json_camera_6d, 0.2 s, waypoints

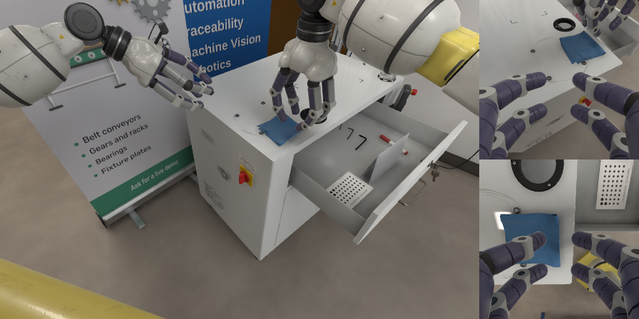R 182 -134 783, 1 71 71, 65 53 -54, 40, tips 29 -32 235, 29 33 235, -29 33 234, -29 -33 235. L -124 -220 806, 77 34 54, 18 69 -70, 40, tips 29 33 235, 29 -33 234, -29 -33 234, -29 33 235. Camera 1402, 0 -70 -71
{"right": {"position": [0.182, -0.134, 0.783], "rotation": [0.763, -0.462, 0.452, 0.646, 0.534, -0.545], "gripper": 0.040, "thumb": [0.029, -0.032, 0.235], "index": [0.029, 0.033, 0.235], "middle": [-0.029, 0.033, 0.234], "ring": [-0.029, -0.033, 0.235]}, "left": {"position": [-0.124, -0.220, 0.806], "rotation": [0.609, -0.635, -0.476, 0.179, 0.694, -0.698], "gripper": 0.040, "thumb": [0.029, 0.033, 0.235], "index": [0.029, -0.033, 0.234], "middle": [-0.029, -0.033, 0.234], "ring": [-0.029, 0.033, 0.235]}}

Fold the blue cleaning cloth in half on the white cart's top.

{"right": {"position": [0.172, -0.133, 0.797], "rotation": [0.774, -0.452, 0.443, 0.633, 0.551, -0.544], "gripper": 0.040, "thumb": [0.029, -0.033, 0.235], "index": [0.029, 0.033, 0.235], "middle": [-0.029, 0.032, 0.234], "ring": [-0.029, -0.033, 0.235]}, "left": {"position": [-0.139, -0.222, 0.809], "rotation": [0.569, -0.637, -0.519, 0.152, 0.703, -0.695], "gripper": 0.040, "thumb": [0.029, 0.033, 0.235], "index": [0.029, -0.033, 0.234], "middle": [-0.029, -0.033, 0.234], "ring": [-0.029, 0.033, 0.235]}}
